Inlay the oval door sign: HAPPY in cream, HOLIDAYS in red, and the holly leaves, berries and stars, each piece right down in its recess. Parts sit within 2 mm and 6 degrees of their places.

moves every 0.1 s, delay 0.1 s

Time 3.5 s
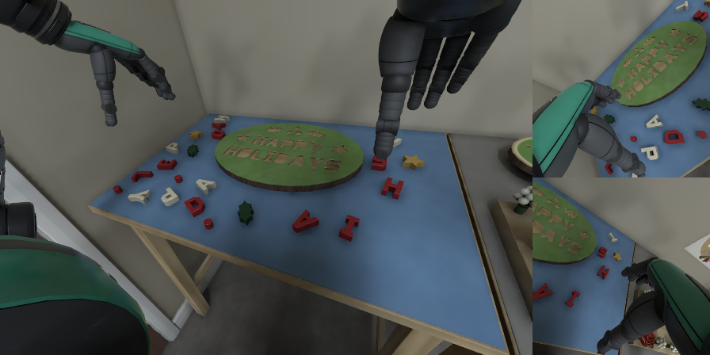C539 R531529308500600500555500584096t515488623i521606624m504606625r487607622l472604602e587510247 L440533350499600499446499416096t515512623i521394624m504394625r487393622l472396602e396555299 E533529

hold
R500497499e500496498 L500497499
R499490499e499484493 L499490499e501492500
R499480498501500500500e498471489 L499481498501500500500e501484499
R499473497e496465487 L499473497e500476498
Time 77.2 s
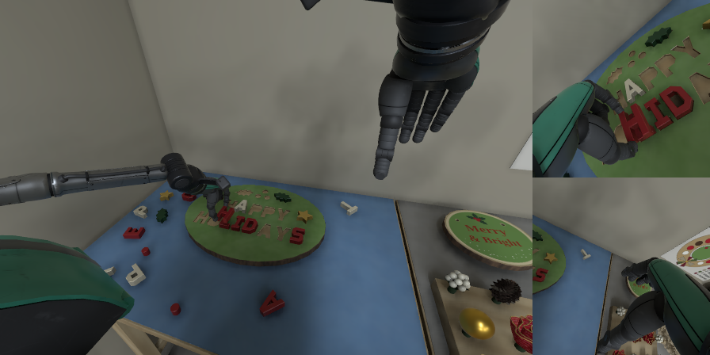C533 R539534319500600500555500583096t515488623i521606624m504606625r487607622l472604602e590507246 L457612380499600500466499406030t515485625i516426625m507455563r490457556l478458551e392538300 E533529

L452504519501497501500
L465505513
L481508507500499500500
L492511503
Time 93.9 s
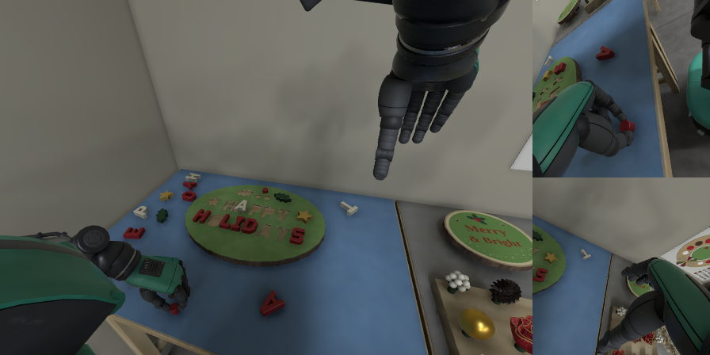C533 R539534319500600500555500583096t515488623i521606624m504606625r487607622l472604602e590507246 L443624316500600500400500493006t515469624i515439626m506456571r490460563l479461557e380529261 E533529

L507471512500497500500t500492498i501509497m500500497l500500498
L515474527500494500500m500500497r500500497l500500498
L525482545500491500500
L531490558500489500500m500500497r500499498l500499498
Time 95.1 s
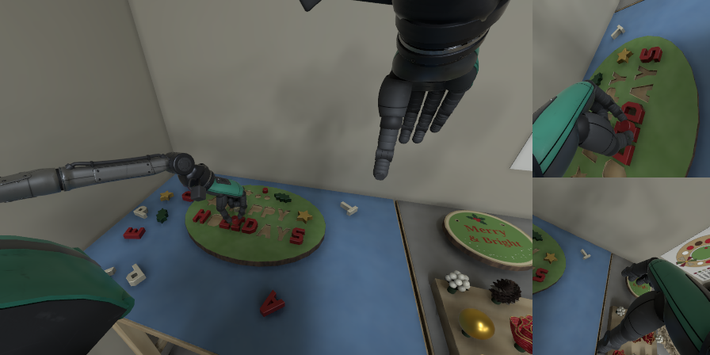C533 R539534319500600500555500583096t515488623i521606624m504606625r487607622l472604602e590507246 L474610372499600499411499454007t515469625i515440626m507456565r490458558l478459552e394539302 E533529

L533503561501487500500
L532502560502487500500
L530504557502488501500
L525505549502490501500
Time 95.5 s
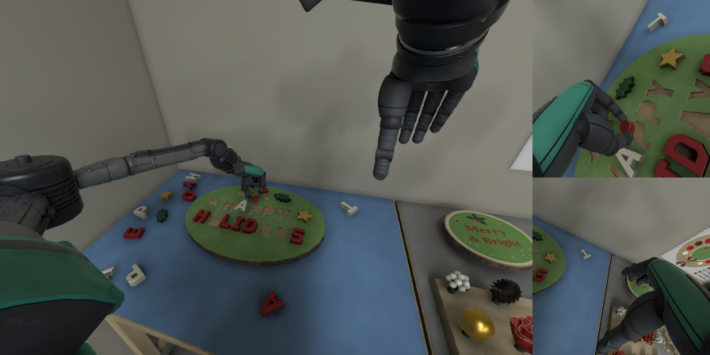C533 R539534319500600500555500583096t515488623i521606624m504606625r487607622l472604602e590507246 L487612396500600499420499440007t515469625i515440626m507456565r490458558l478459552e412547318 E533529

L519508535501493501500
L510511521502496501500
L503513509502498500500
L499511502
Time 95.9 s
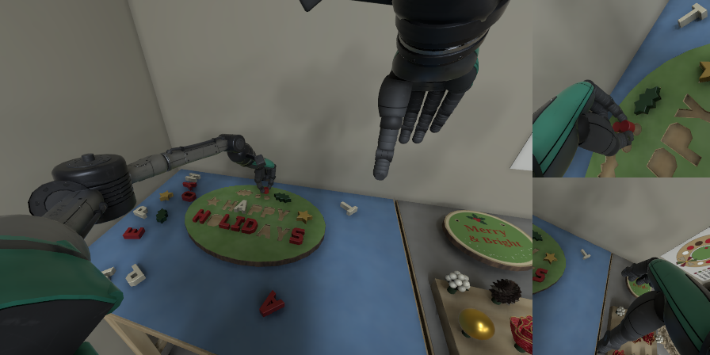C533 R539534319500600500555500583096t515488623i521606624m504606625r487607622l472604602e590507246 L494615409499600499425499433007t515469625i515440626m507456565r490458558l478459552e428551326 E533529

hold
L499501500
hold
hold
L501504500500500501500
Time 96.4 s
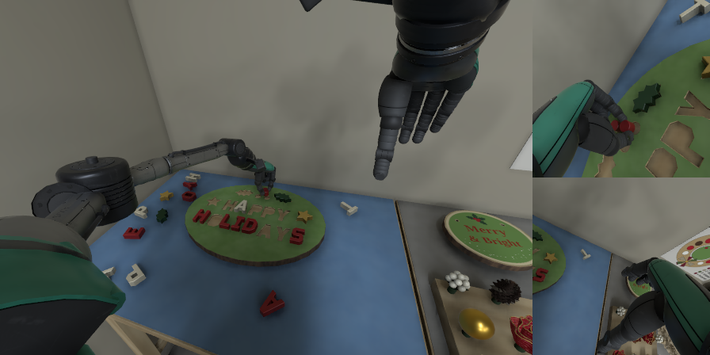C533 R539534319500600500555500583096t515488623i521606624m504606625r487607622l472604602e590507246 L494617409499600500426500433007t515469625i515440626m507456565r490458558l478459552e429552326 E533529

L502507500
L502508500
L501507500e503500501
L500507500e503499501
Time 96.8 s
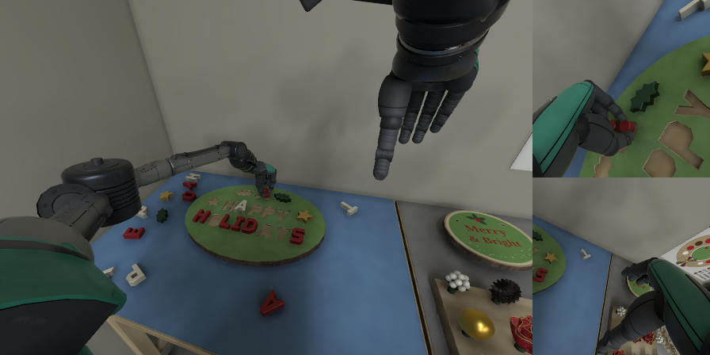C533 R539534319500600500555500583096t515488623i521606624m504606625r487607622l472604602e590507246 L494620409499600500426499433007t515469625i515440626m507456565r490458558l478459552e430553326 E533529

L500506500
L500505500
hold
hold
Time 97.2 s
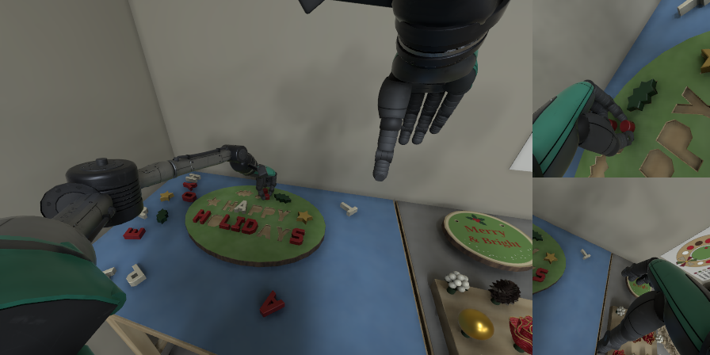C533 R539534319500600500555500583096t515488623i521606624m504606625r487607622l472604602e590507246 L494622410499600500426499433007t515470625i516440625m507456565r490458558l478459552e432553327 E533529

L500501500499500500500t500493498i501505498
Lt500498500i500502500
Lt500501500i500499500
Lt500501500i500499500
Lt500502500i500498500
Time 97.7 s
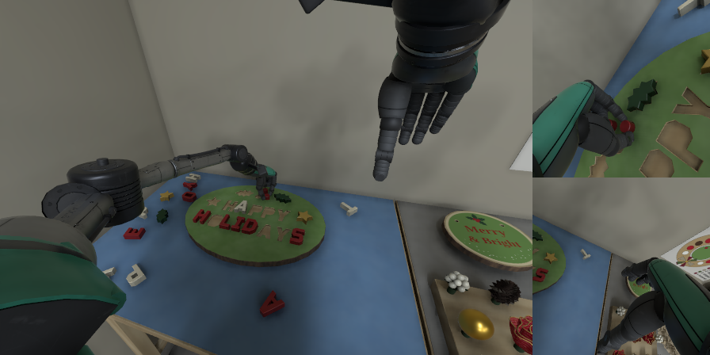C533 R539534319500600500555500583096t515488623i521606624m504606625r487607622l472604602e590507246 L494622410499600499426499433009t515471625i516439625m507456565r490458558l478459552e432553327 E533529

Lt500502500i499497500
Lt500505500i499493500m500500502r500500501l500501501
Li499492500m500499504r500501504l501502503
Lt500505499i500493500m500500504l501502505
Li500495500m500500504r500500504
